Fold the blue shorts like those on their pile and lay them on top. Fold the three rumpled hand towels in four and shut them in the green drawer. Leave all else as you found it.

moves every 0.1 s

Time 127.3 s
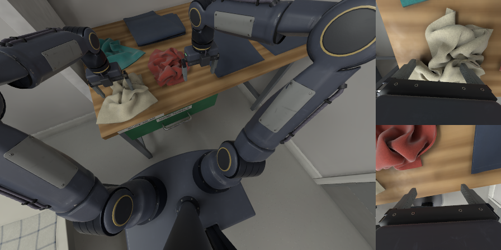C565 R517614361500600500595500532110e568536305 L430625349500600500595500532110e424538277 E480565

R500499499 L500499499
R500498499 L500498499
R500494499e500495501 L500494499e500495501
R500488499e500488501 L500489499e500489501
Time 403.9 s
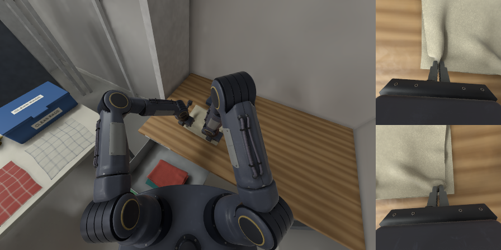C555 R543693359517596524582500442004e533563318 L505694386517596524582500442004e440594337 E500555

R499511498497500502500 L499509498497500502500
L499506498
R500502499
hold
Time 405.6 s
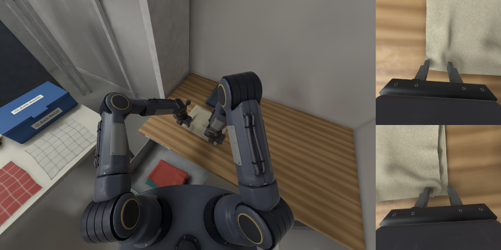C555 R546696357514597520582500442044e538564321 L501696389514597520582500443044e440597337 E500555

R503499497 L497500501
hold
R501500499 L499499500500500500500
hold
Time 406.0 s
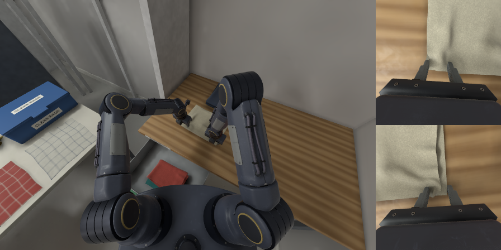C555 R547696356514597520582500443044e538564321 L501696389514597520582500443044e440597337 E500555

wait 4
R501500499
hold
hold
hold
R500492499499500501500 L500493499499500501500
R500485498497500502505 L500485499497500502505
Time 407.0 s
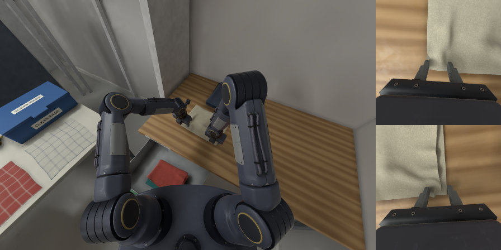C555 R547694356513597519582500442044e540563320 L501694389513597519582500443044e440596337 E500555

R501477499495499503500 L501476500496500503500
R501474500494497504503e553486493 L500473499494500504503
R501479501495490502500e544492494 L500479498495500503500
R501488502497484500500 L501488498497500502500
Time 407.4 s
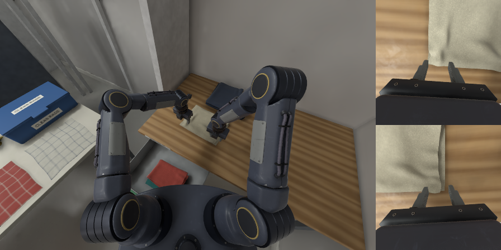C555 R547685356509599513587499451049e558557317 L501685389509599512582500443047e441593337 E500555

R501493503498481500500 L500493498
R502493505498481500500 L501493498499500501500
R503494505498482500500 L502494498499500501500
R504494506498482500500 L502494498499500501500
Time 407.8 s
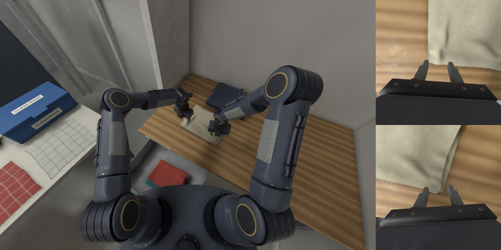C555 R548683359505599512597498476047e567558316 L501683388507599511582500443047e442591336 E500555

R504494507498481499500 L502494497499500501500
R505493508498481499505 L502493496499500501503
R505494509498481500500 L503494496499500501500
R505494510498481500503 L503494496499500501500
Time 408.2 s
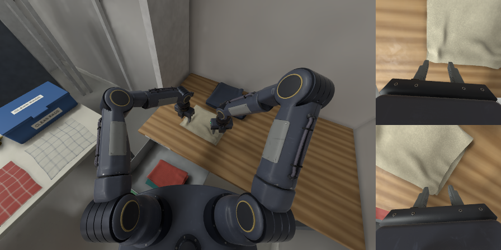C555 R550680363503599510600497504047e574560316 L502681387506599509582501443047e444590336 E500555

R505495510498481499500 L503495497498500501500
R505495510498482499504 L503495497498500500503
R506496510498481500500 L503496496499500500500
R506496510498481500500 L503495496499500501500
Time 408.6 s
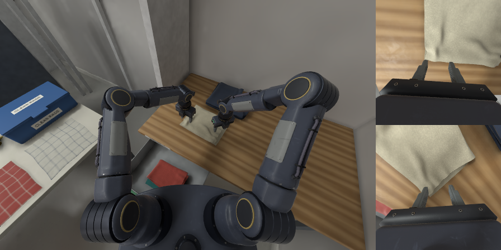C555 R553679367501600507595497531050e580563316 L504679386505600507582500443051e445589336 E500555

R506496510498481499500 L504496496
R506496510498481499500 L504496496499500501500e503503501
R506497510498481500500 L503497495499500501500
R506497510498481500500 L503497496499500501505
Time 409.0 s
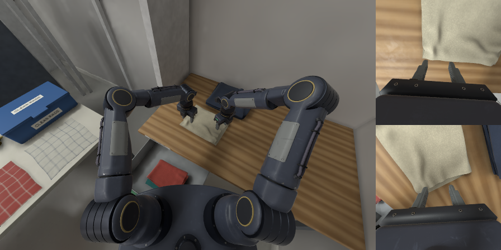C555 R556677372500600504583498556051e585567317 L506678385503600506582500443051e446589336 E500555

R505497510498481499500 L504497496499500501500
R505498509498482499503 L504498496499500501503
R504498508498481500500 L504499496499500501500
R504499507499481500500 L504499496499500500500
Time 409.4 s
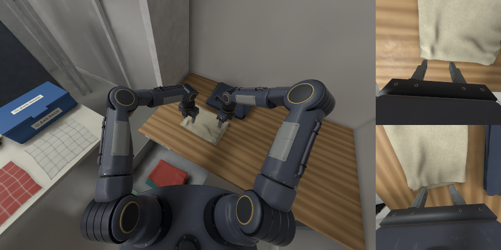C555 R558677376499600501565500576054e587571319 L507677384502600504582501443054e448589336 E500555

R503499507499482499500 L504499496499500500500
R503499508500482499500e505512505 L504499495
R502499510500481500500 L505499495
R502500510500480500500 L505499496
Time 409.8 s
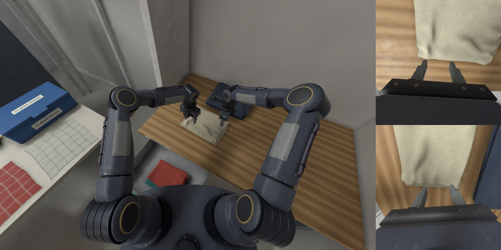C555 R559677380500600500542500591054e590575320 L509677382502600503582500443054e449589336 E500555

R500499510500480500500 L505499496499500501504
R499499510501481500505 L505499496
R499499510501482500500 L506499496
R498499510500482500500 L505500496
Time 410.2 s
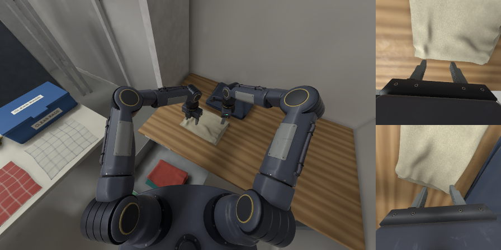C555 R559677384499600501515500599058e590579322 L512677381501600502582501443058e452589336 E500555

R496500511500481500500 L505500495
R496500512500480500500 L506499495
R495499511501481500500 L506499495
R495499511501481499500 L507499495499500500500
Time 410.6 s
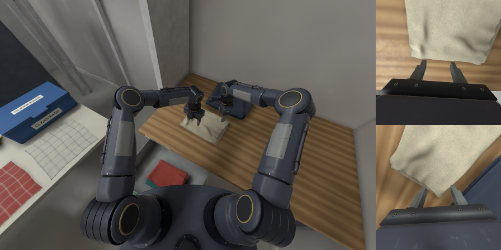C555 R558677389499600500487499599059e588584325 L514677379501600502582501443058e453589336 E500555

R494499511500482499500 L506499494
R493499512500482500503 L506499495
R492499513500481500500 L506499495
R492499513500480500500 L508499494
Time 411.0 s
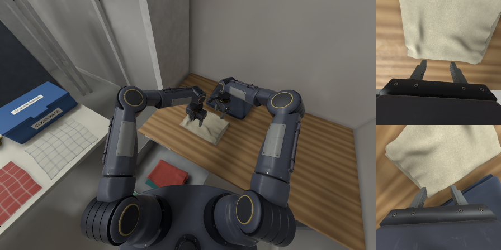C555 R555677395500600500460500592059e585588328 L517677377501600502582500443058e455589336 E500555

R492499512501481500500 L508500494
R492499512501481500500 L507500494
R492499512500482500496 L506499495499500501500
R491499512500482500500 L507499494499500501505
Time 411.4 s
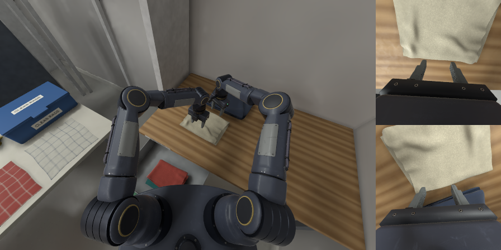C555 R553677400500600500440500580062e581593331 L520677375500600501582500443058e458589336 E500555

R490498513501481500500 L508500494
R490499512501481500507 L508499494
R492499510500485500500 L506499495
R494499506500489500500 L504499496500500500497
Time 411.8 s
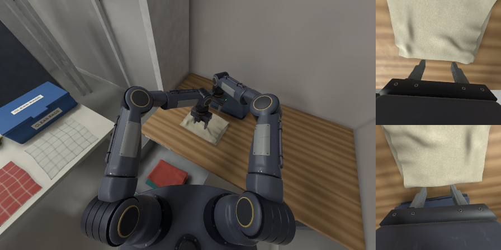C555 R549677406499600500420500560058e575597334 L524677373500600501582500443063e461589336 E500555

R497499503
hold
L500499499
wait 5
R498498498
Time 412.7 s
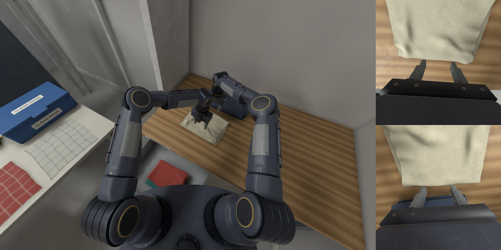C555 R549677407499600500419499558059e574598334 L524677373500600500582500443060e461589336 E500555

Le498506502
hold
L498500499
hold
R500500499 L499500499
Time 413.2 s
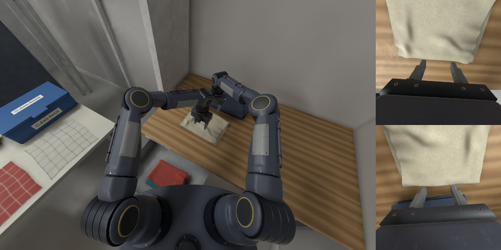C555 R548677406499600500419499558059e574598334 L524677373500600500582500443060e460590336 E500555

R499506500500499499500 L499506500
R497514500 L498514501
R495523501e494522504 L497523501
R496528502e493525504 L496528501
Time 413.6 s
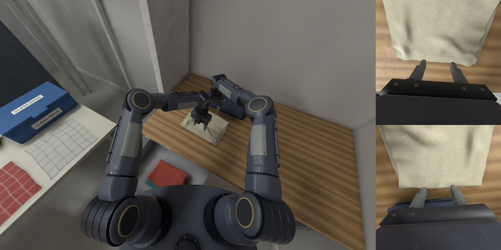C555 R547682407500600500418500557059e572602335 L523683374500600500582500443060e461593337 E500555

R497530501 L497530501
R498525500501499500500 L498525501
R499520499 L499520499
R500515499 L499515498
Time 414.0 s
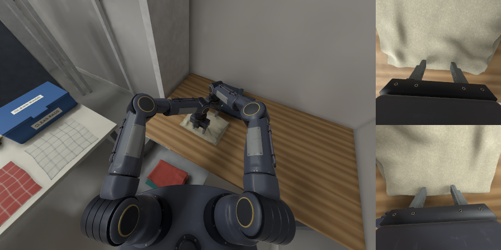C555 R547693408500600500418500557059e570610336 L523694374500600500582500443060e462600338 E500555

R500510498 L499510499
R500506499 L500506499500499500500
L500504499
R499502499
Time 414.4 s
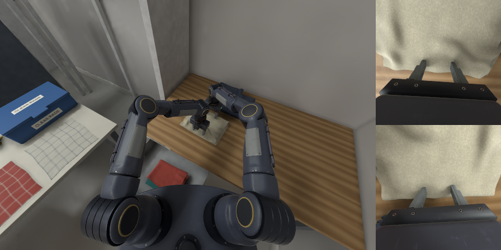C555 R547696408500600501418500557059e570612337 L523697374500600500582500443060e463601339 E500555

hold
hold
R499501498500500500490 L499502499500500500490
R499501498500500500490
R500501498500500500490
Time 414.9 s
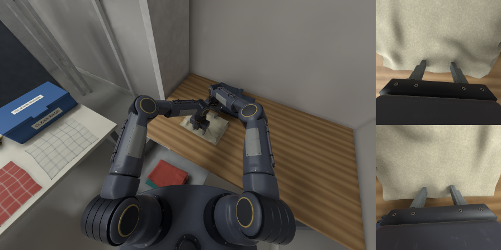C555 R547696408500600501418500557050e570612337 L523697374500600500582500443060e463601339 E500555

hold
hold
hold
R499501499499500500490 L500502498500500500490
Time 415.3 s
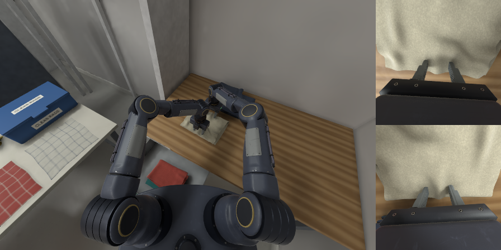C555 R547696408500600501418500557049e570612337 L523697375500600500582500443043e463601339 E500555

R499501499499500500490 L500502498500500500490
R499501499500500500490
R500501498
R501501498500500500503
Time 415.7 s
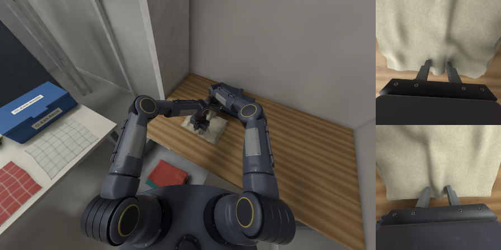C555 R547696408500600500418500557039e569612337 L523697374500600501582500443040e463601339 E500555

hold
R500501498500500500493 L499503499500500500490
L499503499500500500490
R500501498500500500490 L499502498500500500503
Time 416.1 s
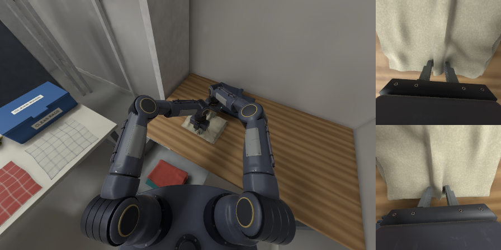C555 R547696408500600500418500557031e569612337 L523697375500600501582500443031e463601339 E500555

hold
R499501499500500500493 L499503499500500500493
L499503499500500500490
L499503498500500500490
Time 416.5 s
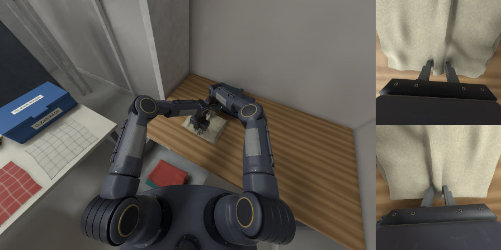C555 R547696408500600500418500557024e569612337 L523697375500600501582500443033e463601339 E500555

R500502498 L499503498500501500490
hold
hold
R499501499500500500505
R499501499500500500490 L499503499500500500490
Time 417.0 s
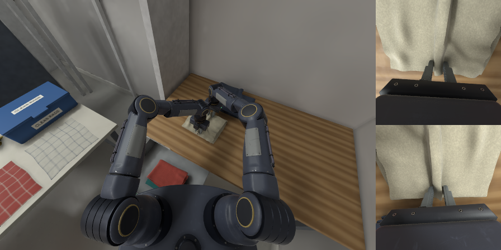C555 R547696408500600500418500557024e569612337 L523697375500600501582500443024e463601339 E500555

R500502498500500500490 L499503499500500500490
R500502498500500500490 L499503499500500500490
R500502498500500500490
hold
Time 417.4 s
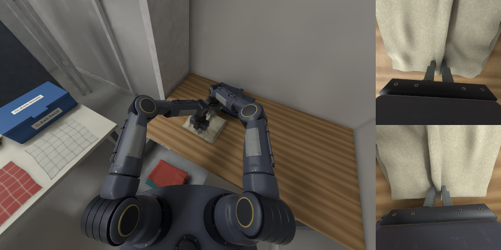C555 R547696408500600501418499557016e570612337 L523697375500600501582500443016e463601339 E500555

hold
R499502499500500500491 L499503498499500500492
hold
hold
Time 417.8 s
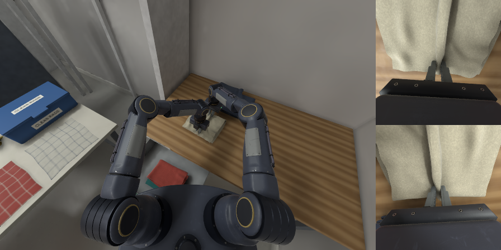C555 R547696408500600501418499557012e569612337 L523697375500600500582500443011e463602339 E500555

hold
R500502498499500500494 L499503498500500501494
R500502498499500500494 L499503498500500501494
R499502498500500500495 L499503498500500500495
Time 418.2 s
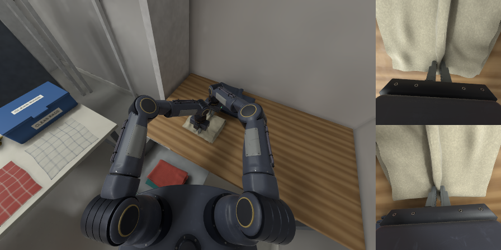C555 R547697408500600500418500557009e569612337 L523697375500600501582500443009e463601339 E500555

R499502498500500500495 L499503498500500500495
L499503499500500500495
hold
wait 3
R499495498 L499495498
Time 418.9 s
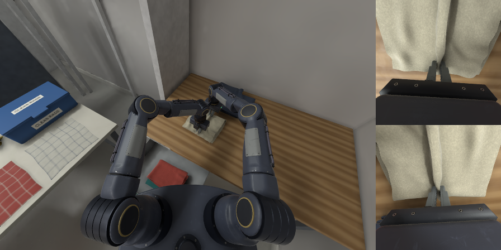C555 R547696408500600500418500557009e569612337 L523697375500600501582500443009e463601339 E500555

R499486498 L499487498
R499475498 L500475498
R500467498 L500467498
R500462498 L500462498500501500500e495482497
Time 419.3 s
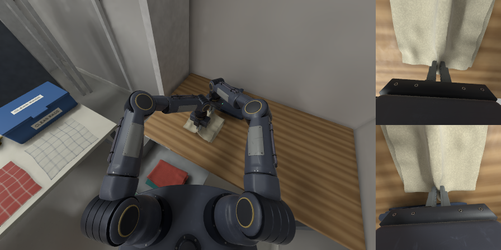C555 R547686408500600500418500557008e571606336 L523686374500600501582500443008e462595337 E500555

R500463498500501500500 L499463498e493485497
R500463497500503500500 L497464499500502500500
R500464496500504500500 L495465498500504500500
R499464494500504500500 L494464497500505500500
